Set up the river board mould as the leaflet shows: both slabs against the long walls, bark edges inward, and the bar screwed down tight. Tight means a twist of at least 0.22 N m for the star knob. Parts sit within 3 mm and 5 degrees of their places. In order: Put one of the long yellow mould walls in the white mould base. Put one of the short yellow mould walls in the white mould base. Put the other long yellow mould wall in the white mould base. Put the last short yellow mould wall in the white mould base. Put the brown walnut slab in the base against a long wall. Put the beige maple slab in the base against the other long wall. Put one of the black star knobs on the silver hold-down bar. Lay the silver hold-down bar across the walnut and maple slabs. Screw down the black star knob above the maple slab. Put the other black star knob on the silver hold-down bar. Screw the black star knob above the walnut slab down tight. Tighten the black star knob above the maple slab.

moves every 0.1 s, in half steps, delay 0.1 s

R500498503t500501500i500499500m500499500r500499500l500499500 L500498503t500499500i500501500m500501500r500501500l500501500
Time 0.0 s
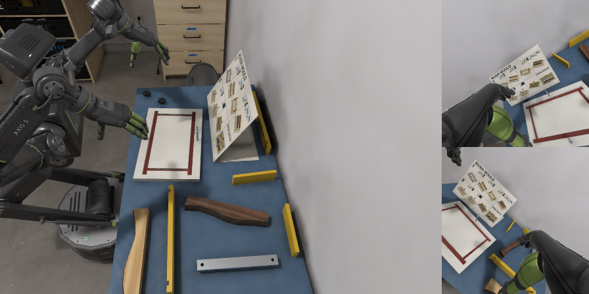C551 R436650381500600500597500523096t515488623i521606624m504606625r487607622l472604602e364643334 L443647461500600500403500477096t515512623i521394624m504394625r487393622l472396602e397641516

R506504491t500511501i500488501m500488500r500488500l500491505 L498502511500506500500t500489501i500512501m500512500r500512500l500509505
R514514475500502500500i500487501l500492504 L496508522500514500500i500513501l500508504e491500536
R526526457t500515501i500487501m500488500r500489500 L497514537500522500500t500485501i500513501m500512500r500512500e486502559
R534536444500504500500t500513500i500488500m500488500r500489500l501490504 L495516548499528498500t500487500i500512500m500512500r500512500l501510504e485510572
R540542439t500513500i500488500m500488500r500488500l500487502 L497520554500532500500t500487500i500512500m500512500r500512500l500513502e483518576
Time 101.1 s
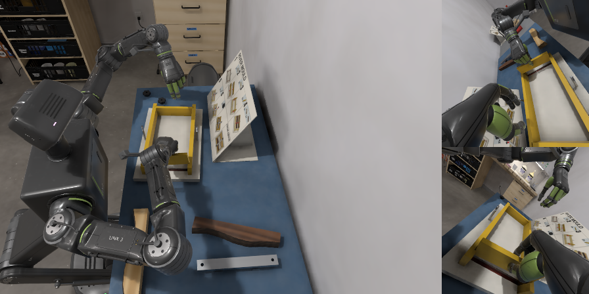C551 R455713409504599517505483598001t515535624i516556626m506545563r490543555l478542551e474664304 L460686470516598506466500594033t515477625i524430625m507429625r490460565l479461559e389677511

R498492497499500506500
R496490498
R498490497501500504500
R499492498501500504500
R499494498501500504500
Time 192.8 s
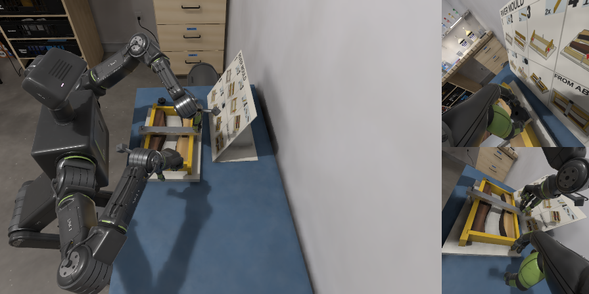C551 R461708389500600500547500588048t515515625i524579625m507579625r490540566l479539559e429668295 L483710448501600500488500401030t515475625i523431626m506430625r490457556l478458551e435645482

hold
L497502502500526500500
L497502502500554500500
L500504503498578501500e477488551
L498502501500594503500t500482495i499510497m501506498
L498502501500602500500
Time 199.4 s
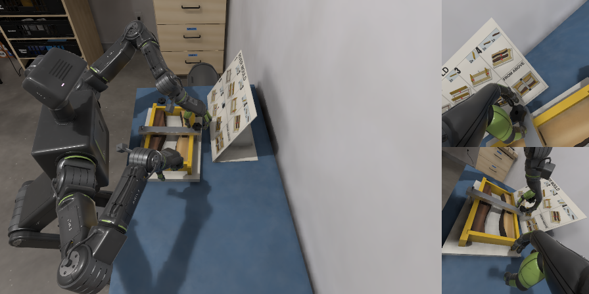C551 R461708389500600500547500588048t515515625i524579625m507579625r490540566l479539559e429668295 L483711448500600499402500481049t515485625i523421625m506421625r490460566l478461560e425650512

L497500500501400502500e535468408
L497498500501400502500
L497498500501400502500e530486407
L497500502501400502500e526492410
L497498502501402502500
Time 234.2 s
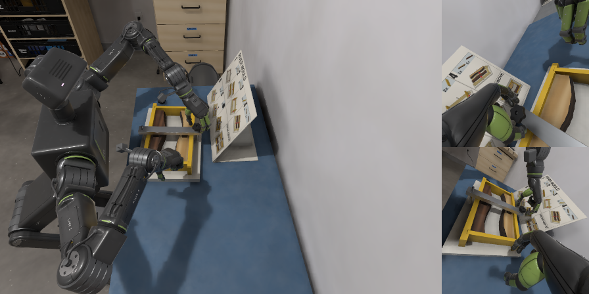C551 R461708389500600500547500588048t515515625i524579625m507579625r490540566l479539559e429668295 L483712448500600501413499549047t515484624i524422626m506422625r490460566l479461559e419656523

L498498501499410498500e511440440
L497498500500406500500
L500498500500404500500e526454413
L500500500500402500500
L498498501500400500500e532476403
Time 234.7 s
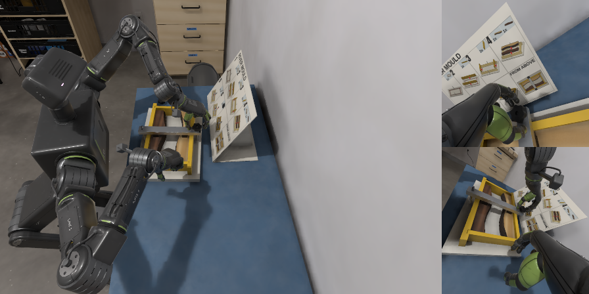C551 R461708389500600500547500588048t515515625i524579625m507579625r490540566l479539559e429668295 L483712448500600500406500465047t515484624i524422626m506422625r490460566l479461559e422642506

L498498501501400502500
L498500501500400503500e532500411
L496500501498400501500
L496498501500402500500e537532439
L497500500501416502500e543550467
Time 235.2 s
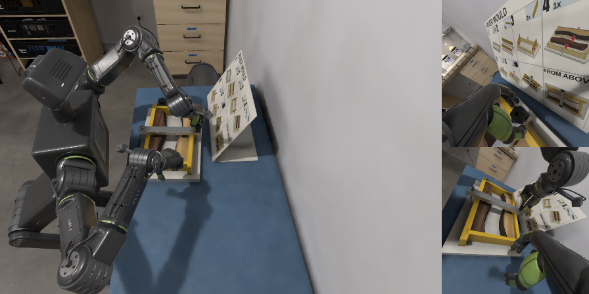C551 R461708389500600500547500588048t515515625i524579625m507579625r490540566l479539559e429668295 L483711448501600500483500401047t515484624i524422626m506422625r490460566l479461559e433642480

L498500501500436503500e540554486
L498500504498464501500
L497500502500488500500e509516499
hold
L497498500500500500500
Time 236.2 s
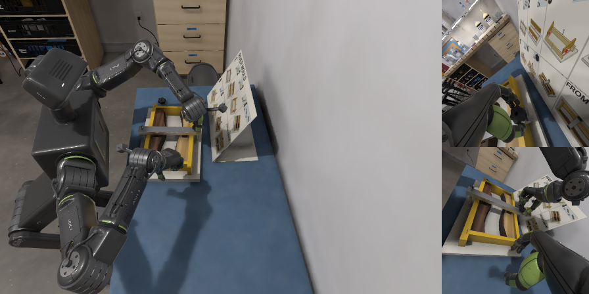C551 R461708389500600500547500588048t515515625i524579625m507579625r490540566l479539559e429668295 L483712448500600500514500401038t515480624i524428626m506427625r490460566l479461559e438649479

Lt500496500i500506500m500505500
Lt500496500i500502499m500505500
Lt500501500m500505500
Lt500495499i499505499m500502499
Lt501488498i499509499m500504498r500499498l500500498
Lt501481496i499511498m500507497r500500497
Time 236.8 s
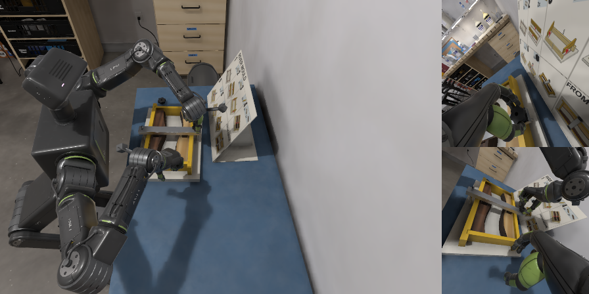C551 R461708389500600500547500588048t515515625i524579625m507579625r490540566l479539559e429668295 L483712448500600500514500401032t515479624i524431625m506432626r490460566l479461559e438649479

Ll501500497
Lt501482495i498512497m499508497r500500497
Li498512497r500500497l501500498
Ll500500498
Lr500500497l500500498
L498498501500516500500e491484501
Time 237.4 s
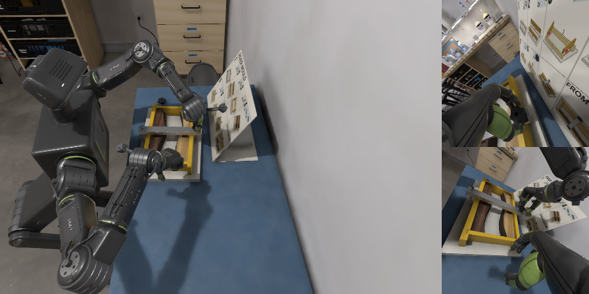C551 R461708389500600500547500588048t515515625i524579625m507579625r490540566l479539559e429668295 L483712448500600500514500401029t514477624i524432626m506432625r490460561l480461555e438649479

L498498501500540500500t502482496r500499497l500500498e480470507
L497498502499562498500
L496498501499578498500
L497498500500588500500r499499498l500499499
L497498500500590500500
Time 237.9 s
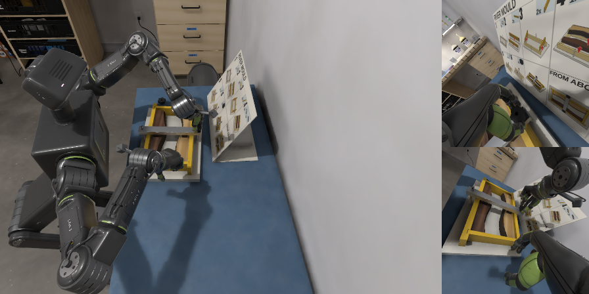C551 R461708389500600500547500588048t515515625i524579625m507579625r490540566l479539559e429668295 L483712448500600500463500407029t515477624i524432626m506432625r491459558l479461553e433644488

L497498500498590501500
L496498501498590501500r500498499l500499499
L496498501500590500500
L496498501500590500500e468526579
L496498501500590500500
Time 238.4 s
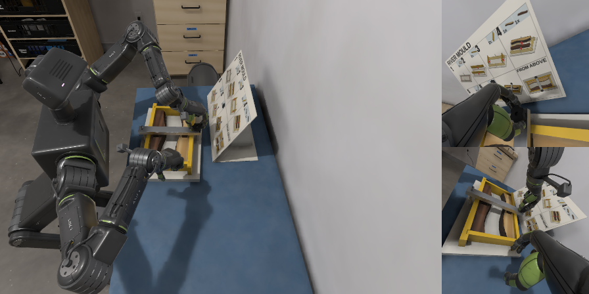C551 R461708389500600500547500588048t515515625i524579625m507579625r490540566l479539559e429668295 L484712448500600500408500460029t516477624i524432626m506432625r490457556l478459551e427647506

L496498501498588501500
L497498502497576500500e479540557
L497498502497558500500
L497498502500534500500t500483496l500499500
hold
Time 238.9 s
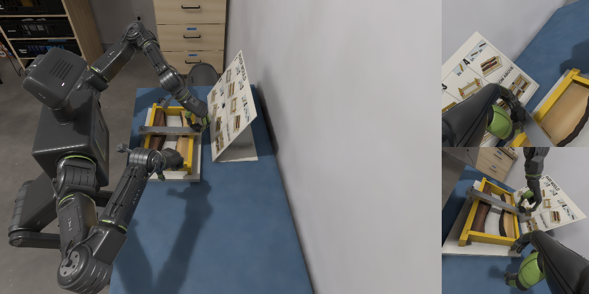C551 R461708389500600500547500588048t515515625i524579625m507579625r490540566l479539559e429668295 L484712448500600500406500535029t515476624i524432626m506432625r490457556l478459551e421657522

hold
L497498502498522501500
L498498504498546501500
L498498504498564501500
L498498504500576500500e516568516
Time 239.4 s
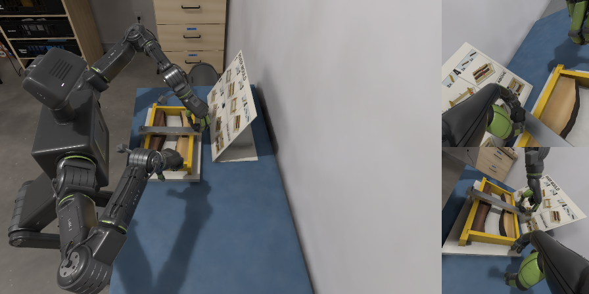C551 R461708389500600500547500588048t515515625i524579625m507579625r490540566l479539559e429668295 L484712447500600500415500553029t514476624i524432626m506432625r490457556l478458551e420660525

L498498504500584500500
L498498504500586503500
L498498504500572503500
L498498504498554501500
L498498504498530501500
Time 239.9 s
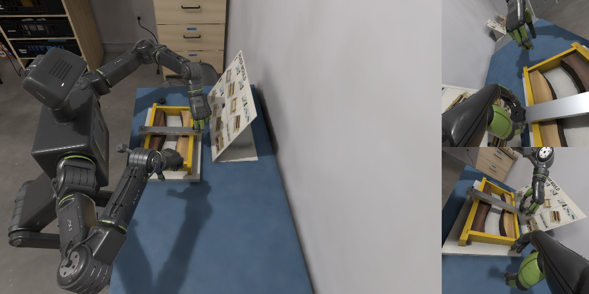C551 R461708389500600500547500588048t515515625i524579625m507579625r490540566l479539559e429668295 L483712447500600500473500596029t515476624i524432626m506432625r490457556l478458551e427675524

hold
hold
L498498504500522500500
L498498504500546500500e526506471
L498498504501566502500
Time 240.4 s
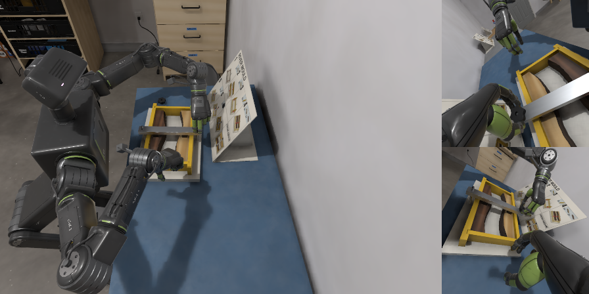C551 R461708389500600500547500588048t515515625i524579625m507579625r490540566l479539559e429668295 L483712447501600499498501600029t515476624i524432626m506432625r490457556l478458551e432678519

L498498504501582502500
L498498504500588500500
L500498503500586500500e542496421
L500498503501570502500
L500498503503550500500
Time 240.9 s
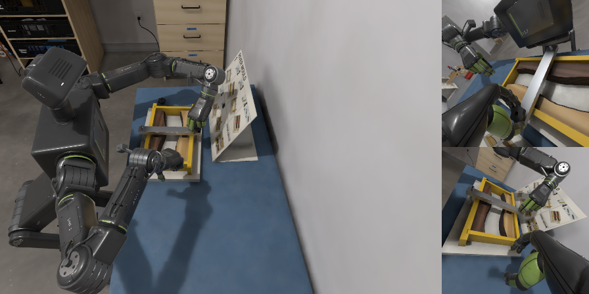C551 R461708389500600500547500588048t515515625i524579625m507579625r490540566l479539559e429668295 L483712447500600499567501574029t515476624i524432626m506432625r490457556l478458551e443679501

L498498504502528499500
hold
hold
Lt500487497i499510497m500506498
Lt500496499i500503499m500502499
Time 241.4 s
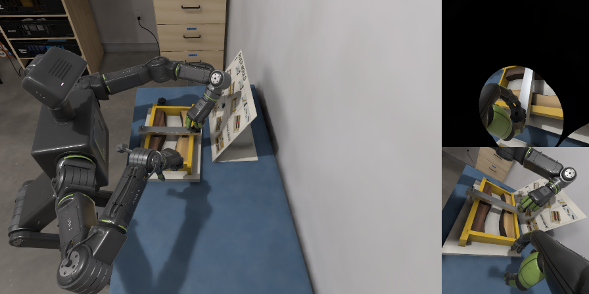C551 R461708389500600500547500588048t515515625i524579625m507579625r490540566l479539559e429668295 L483712448500600499579500561030t515476624i524432626m506432625r490457556l478458551e444679498

Lt500501500i500499500m500499500
Lt500503500i500497500m500497500
Lt500505500i500495500m500495500
L498498501t500509500i499489499m500491500r500502504l501502502
Lt500506500i499492499r500501503l500501503
Li500496499m500496500r500502507l500501504
Li500501500r500500504l500501503
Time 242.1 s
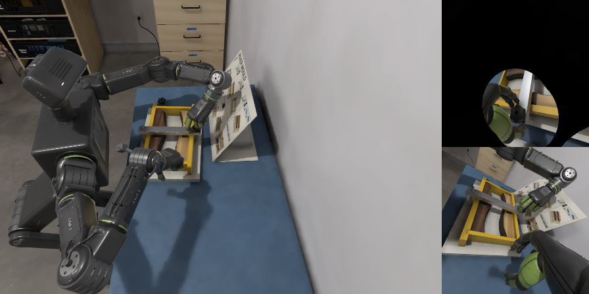C551 R461708389500600500547500588048t515515625i524579625m507579625r490540566l479539559e429668295 L483712448500600500579500562049t514485624i523421625m506421625r490458559l478459553e444679498

Lt501500500m500501500r500501503l501503504
Lr500500502l501502503
Lr500500502l501501503
Lr500500502
L497498502500496500500r500500502
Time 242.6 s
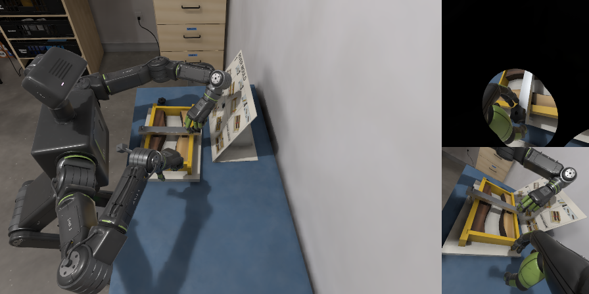C551 R461708389500600500547500588048t515515625i524579625m507579625r490540566l479539559e429668295 L483712448500600500579500562048t515485624i523422625m506422625r490459564l479462559e444679498

L497498502500474500500l500499501
L498498501500450500500r500501501e478502548
L498498504500426500500
L497498502500410500500e454498580
L497498502497402500500
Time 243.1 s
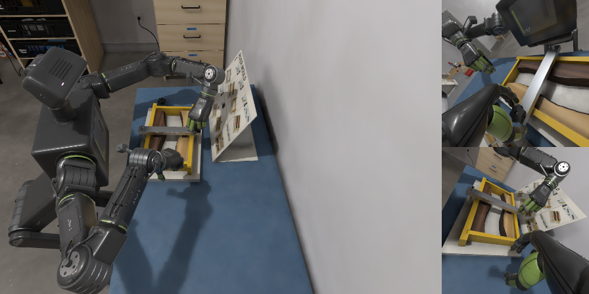C551 R461708389500600500547500588048t515515625i524579625m507579625r490540566l479539559e429668295 L483712448500600501536499593048t515485624i523422625m506422625r490460566l479461560e437679512

L497496502497400500500
L498496501499400498500e445470561
L498498501499402498500
L498496501499408498500e457444529
L498498501499414498500e465436510
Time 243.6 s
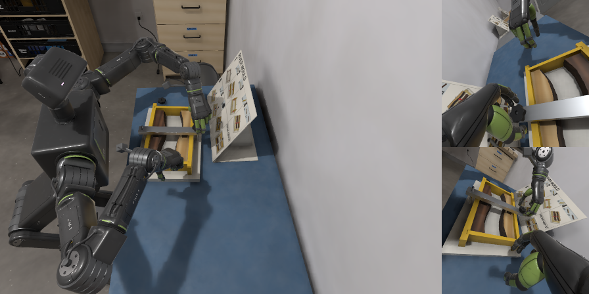C551 R461708389500600500547500588048t515515625i524579625m507579625r490540566l479539559e429668295 L483712448500600501447499585048t515485624i523422625m506422625r490460566l479461560e424670526

L497498500499418498500
L497498500498418501500
L499496498498416501500e498440467
L498498501500410500500
L497498500500406500500
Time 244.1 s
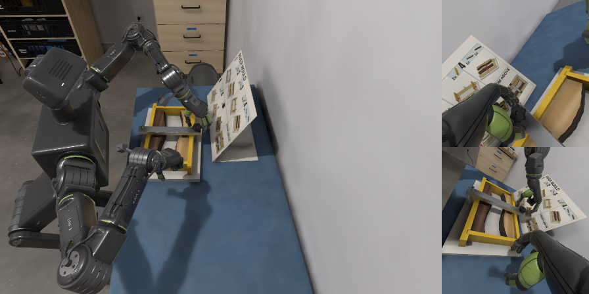C551 R461708389500600500547500588048t515515625i524579625m507579625r490540566l479539559e429668295 L483712448499600500404499530048t515485624i523422625m506422625r490460566l479461560e421657523

L499498498500404500500
L500498500500402500500e532456413
L498496501502400499500
L497498502501400502500
L498498501501400502500e535490411
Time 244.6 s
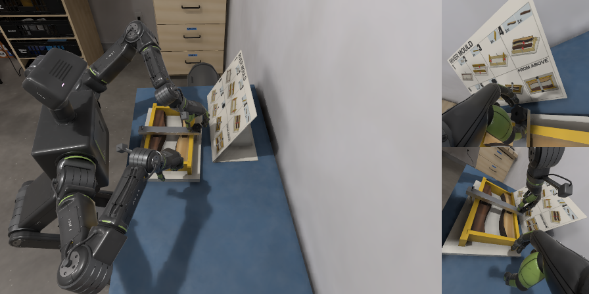C551 R461708389500600500547500588048t515515625i524579625m507579625r490540566l479539559e429668295 L483711448500600500425500434048t515485624i523422625m506422625r490460566l479461560e429645498

L498500501501400502500e529492410
L496498501500400500500e524500417
L496498501500406500500
L497498500498424501500
L498500501498448501500e525532480
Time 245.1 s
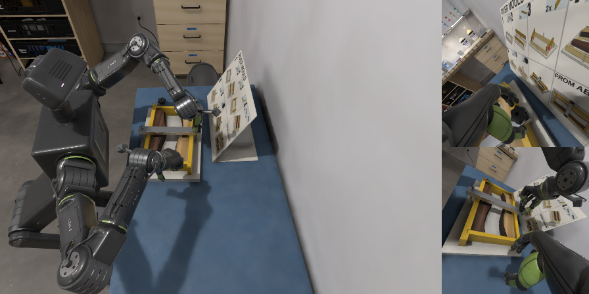C551 R461708389500600500547500588048t515515625i524579625m507579625r490540566l479539559e429668295 L483711448500600500497500400048t515485624i523422625m506422625r490460566l479461560e435645481

L497500502500474500500
hold
L497498500500500500500
hold
L498498501
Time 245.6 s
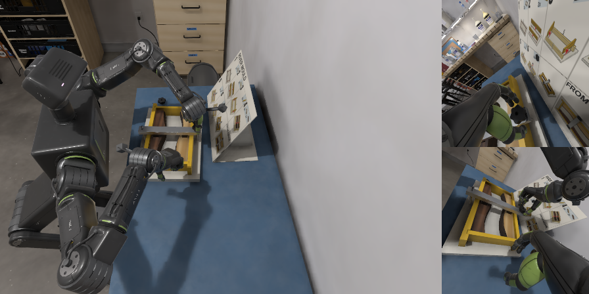C551 R461708389500600500547500588048t515515625i524579625m507579625r490540566l479539559e429668295 L483712448500600500514500401048t515485624i523422625m506422625r490460566l479461560e438649478

Lt500495500i500505500m500505500
hold
Lt500495500i500505500
Lt500496500i500505500m501505500
Lt500496500i500505500m501505500
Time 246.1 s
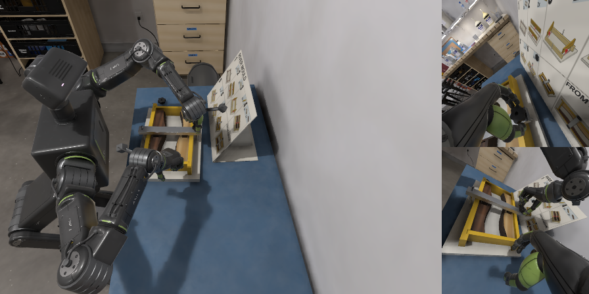C551 R461708389500600500547500588048t515515625i524579625m507579625r490540566l479539559e429668295 L483712448500600500514500401038t515480624i523427625m506427625r490460566l479461560e438649478

Lt500496500i500505500m500505500
Lt500496500i500501500m499500500
Lt500497499i500502499m500502499
Lt500491498i500505499m500505499r500500498l500500498
Lt501485496i499509498m500508497r500500497
Lt501484496i499510498m500509497l501500497
Lt501483496i499510498r500500497
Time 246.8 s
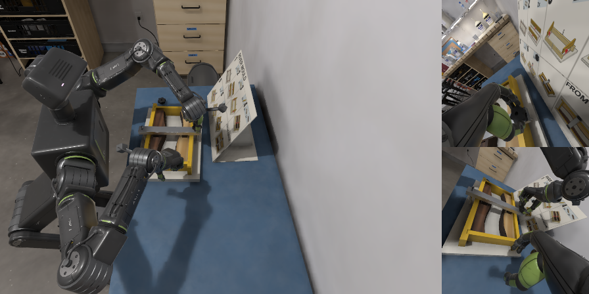C551 R461708389500600500547500588048t515515625i524579625m507579625r490540566l479539559e429668295 L483712448500600500514500401030t515476624i524431625m507431625r490460563l479461557e438649478

Lt501484496r500500497l501499497
hold
Lr500500497l500500498
L498498501500506500500l500500498
L498498501500524500500r500499497l500500498
L498496501500546500500e479472512
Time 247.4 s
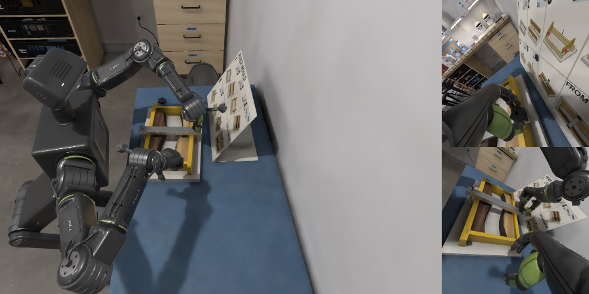C551 R461708389500600500547500588048t515515625i524579625m507579625r490540566l479539559e429668295 L483712448500600500512500401030t515476624i524431626m507431625r490460559l479460554e438649479

L498498501500568500500l500499498
L497498502500582500500
L497496502500588500500r499499499
L497496502500584500500
L497498502499568498500
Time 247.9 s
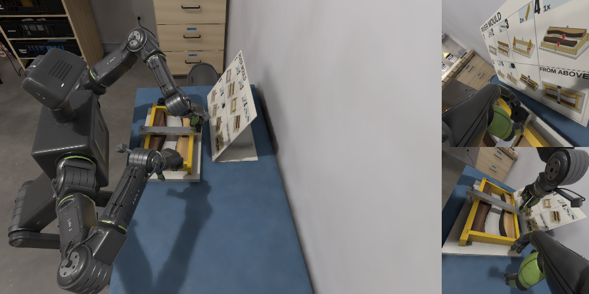C551 R461708389500600500547500588048t515515625i524579625m507579625r490540566l479539559e429668295 L483712448500600500450500414030t516476624i524431626m507431625r490459557l479459552e432644489

L497498502499548498500r500499499l500499499
L497496502500524500500
hold
hold
hold
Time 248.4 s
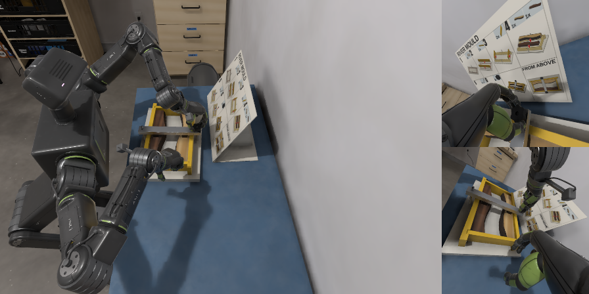C551 R461708389500600500547500588048t515515625i524579625m507579625r490540566l479539559e429668295 L483712448500600500421500439030t517476624i524431626m507432625r490458556l478458551e429644499

hold
L497498502500502500500
L498498501500516500500
L498498501500534500500
L498496501498550501500
L498496501498558501500e479512550
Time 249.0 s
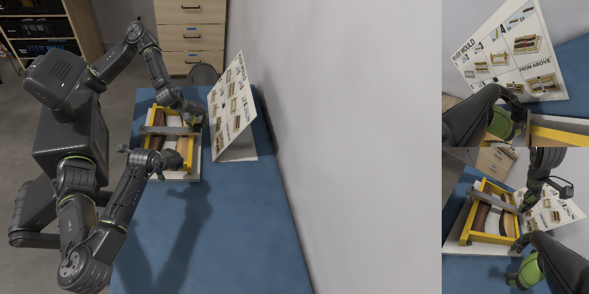C551 R461708389500600500547500588048t515515625i524579625m507579625r490540566l479539559e429668295 L483712448500600500412500453030t516476624i524431626m507432625r490458556l478458551e427647505

L497498502499550498500
L496498501500536497500
L496498501500520500500t498484496m499507498r500499500
hold
hold
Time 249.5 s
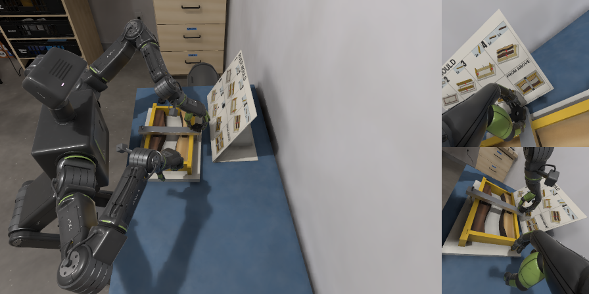C551 R461708389500600500547500588048t515515625i524579625m507579625r490540566l479539559e429668295 L483712448500600500401500486030t516476624i524431626m507431625r490458556l478458551e424649512

Lt499488497i499508498m500506498
L497498502t500496499i500503499m500502499
Lt501501500i500499500m500499500
Lt500503500i500497500m500497500
Lt500505500i500495500m500495500
Lt499513500i500487500m500488500r500502503l500502504
Lt499509500i500490500m500490500r500501503l500501503
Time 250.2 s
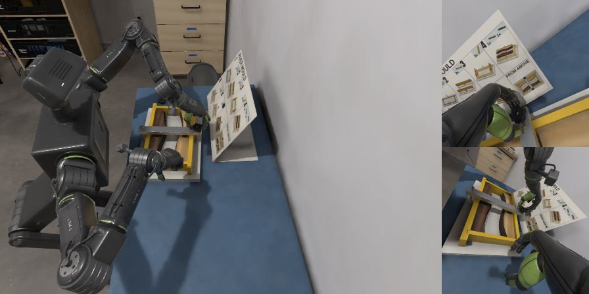C551 R461708389500600500547500588048t515515625i524579625m507579625r490540566l479539559e429668295 L483712448500600500401500486036t516479624i524428626m506428625r490457556l478458551e424649512

Li500494500r500502506l501502506
Lm500499500l500501503
hold
Lr500500502l500500502
Lr500500502
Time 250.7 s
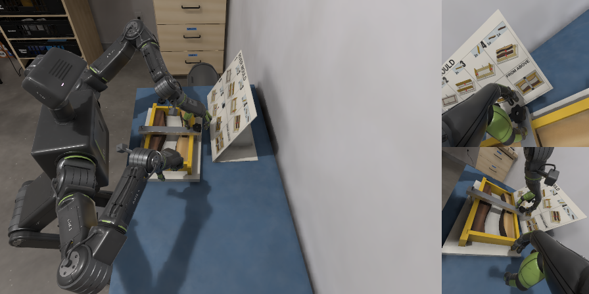C551 R461708389500600500547500588048t515515625i524579625m507579625r490540566l479539559e429668295 L483712448500600500401500486054t515488624i524418626m506419625r490459564l478460558e424649512

Lr500500502
Lr500500502l500500502
Lr500500502
L498494501
L498474501l501500501
L497454502500502500500
L495454506500510500500
L494468512500520500500
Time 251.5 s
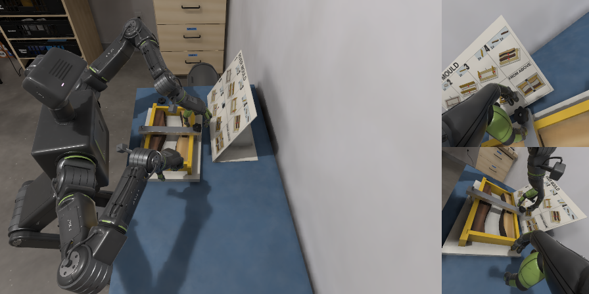C551 R461708389500600500547500588048t515515625i524579625m507579625r490540566l479539559e429668295 L483707448500600500401500487054t515488624i524418626m506419625r490459566l479461560e423647513

L490484524499528498500
L484496539500532500500
L479500550500534500500e456526559
L476498556500534500500
L472498564500534500500
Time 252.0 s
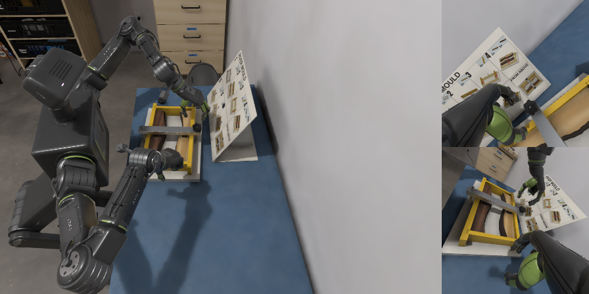C551 R461708389500600500547500588048t515515625i524579625m507579625r490540566l479539559e429668295 L480703457500600500401500516054t515488624i524418626m506419625r490459566l479461560e412653528

L470498568498534501500
L470500571498532501500
L470498571500532500500
L468500569500534500500
L467500568500534500500e443534531
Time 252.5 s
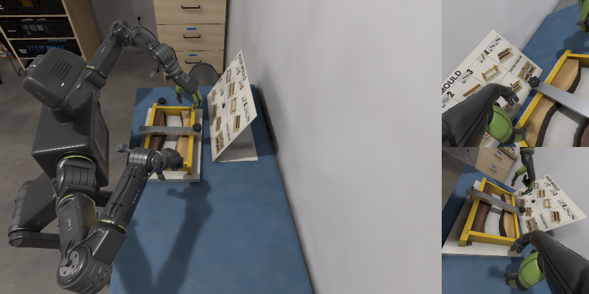C551 R461708389500600500547500588048t515515625i524579625m507579625r490540566l479539559e429668295 L473703474500600500410500543054t515488624i524418626m506419625r490459566l479461560e399664540

L458504569501534502500
L450506570502532499500
L445510571500530500500
L443514568501530502500
L440518567501530502500
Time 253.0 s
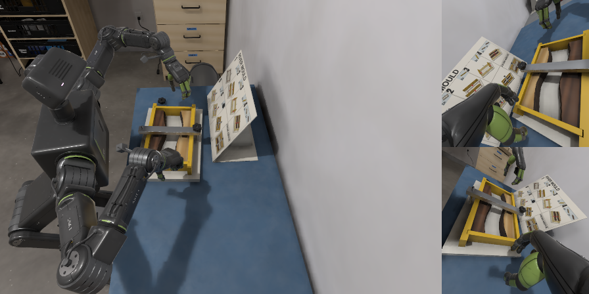C551 R461708389500600500547500588048t515515625i524579625m507579625r490540566l479539559e429668295 L460704493501600499427501568054t515488624i524418626m506419625r490459566l479461560e381675548

L438524564501528502500
L439530559500530500500
L442538549500532500500
L447550536501528502500
L454560521501522502500
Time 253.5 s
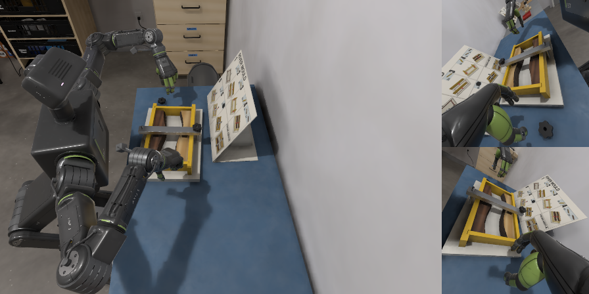C551 R460708389500600500547500588048t515515625i524579625m507579625r490540566l479539559e429668295 L444712510501600499449501586054t515488624i524418626m506419625r490459566l479461560e365685549

L470568509501514502500
L485568503500508500500
L493556500500506500500
L496540498
L499520498
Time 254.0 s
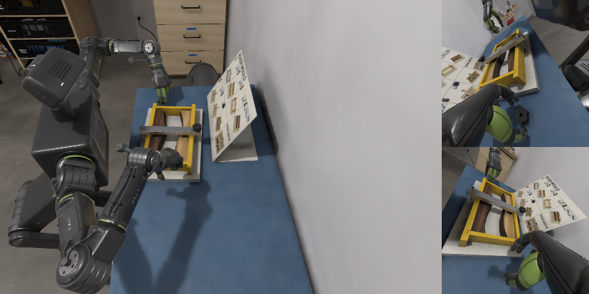C551 R460708389500600500547500588048t515515625i524579625m507579625r490540566l479539559e429668295 L436731513500600499461501592054t515488624i524418626m506419625r490459566l479461560e357689549

hold
hold
hold
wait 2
L503498498
hold
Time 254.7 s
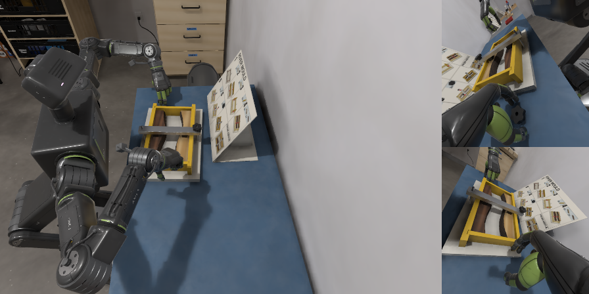C551 R460708389500600500547500588048t515515625i524579625m507579625r490540566l479539559e429668295 L436732513500600500461500592054t515488624i524418626m506419625r490459566l479461560e357689549

hold
hold
L503504500500498500500t500495501i500505500m500505500
L504508502501498502500
L501506502t500499500i500501500m500501500
Lt500495499i500502499m500502499r500500499l500500499
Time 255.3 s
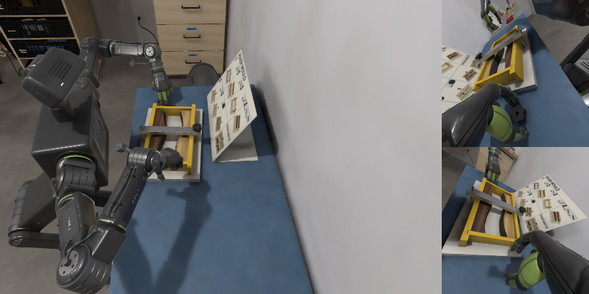C551 R460708389500600500547500588048t515515625i524579625m507579625r490540566l479539559e429668295 L437734513499600500460500592046t515484625i524422626m506423625r490459566l479461560e357689549

Lt500499500m500501500r500501500l500501500
Lt500499500i500502500
Lt500496500i500504500m500504500
Lm500505500
Lt500495500i500505500m500505500
Lt500496500i500504500m500504500r500499500
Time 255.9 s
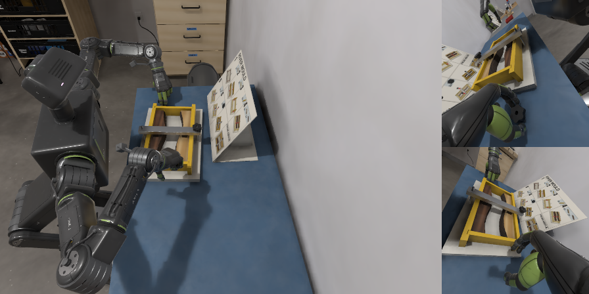C551 R460708389500600500547500588048t515515625i524579625m507579625r490540566l479539559e429668295 L437734513499600500460500592038t515480624i524426625m506427625r490460566l479462560e357689549

Lt500496500i500504500m500505500
Lt500496500i500504500m500505500
Lt500499500i499500500m500501500
Lt500492499i499502500m500502499r500500499l500499499
Lt501486497i499505499m500505498r500500497l500500497
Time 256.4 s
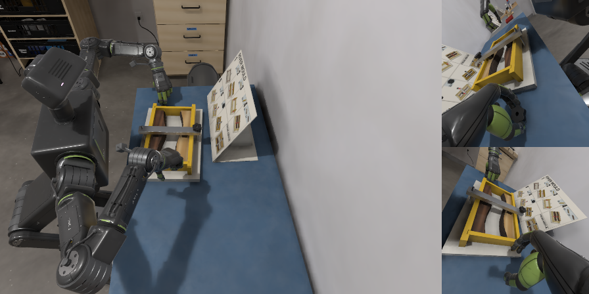C551 R460708389500600500547500588048t515515625i524579625m507579625r490540566l479539559e429668295 L437734513499600500460500592032t515478625i524430625m506431626r490460566l479461560e357689549

Lt501482495i499508498m500507497l501500497
Lm499508497r500500497l501500497
L500496500t501483496i499510498m499510497r500500497l501499497
L500480497
L500458497t501483496r500500497l500500498
